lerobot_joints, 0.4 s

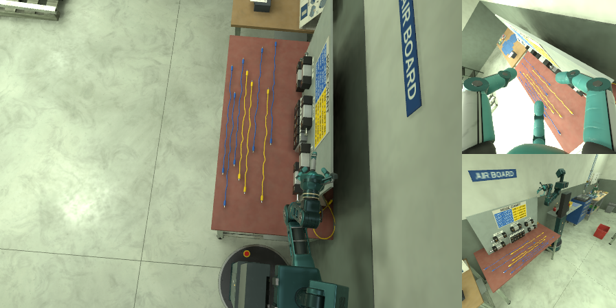R joints -97 64 135 -9 -105 161, 84 495 717, 21 79 -57, 19 -60 -77, 71, tips 0 -51 153, 35 20 147, -35 20 147. Torso joints 839. Base. Camera -256 67 2122, 0 30 -95, 100 8 3
{"j1.pos": -96.7, "j2.pos": 64.0, "j3.pos": 135.0, "j4.pos": -9.3, "j5.pos": -105.2, "j6.pos": 161.0, "grip.pos": 48, "thumb_x.pos": 0.0, "thumb_y.pos": -51.0, "thumb_z.pos": 152.6, "index_x.pos": 34.6, "index_y.pos": 20.0, "index_z.pos": 147.4, "middle_x.pos": -34.6, "middle_y.pos": 20.0, "middle_z.pos": 147.4, "t1.pos": 838.7, "forward.pos": 0.0, "left.pos": 0.0, "turn_left.pos": 0.0}

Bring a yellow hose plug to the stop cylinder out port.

{"j1.pos": -95.9, "j2.pos": 53.0, "j3.pos": 136.6, "j4.pos": -4.5, "j5.pos": -105.8, "j6.pos": 159.8, "grip.pos": 31, "thumb_x.pos": 0.0, "thumb_y.pos": -33.2, "thumb_z.pos": 138.6, "index_x.pos": 25.2, "index_y.pos": 14.5, "index_z.pos": 136.8, "middle_x.pos": -25.2, "middle_y.pos": 14.5, "middle_z.pos": 136.8, "t1.pos": 838.8, "forward.pos": -0.1, "left.pos": 0.0, "turn_left.pos": 0.0}
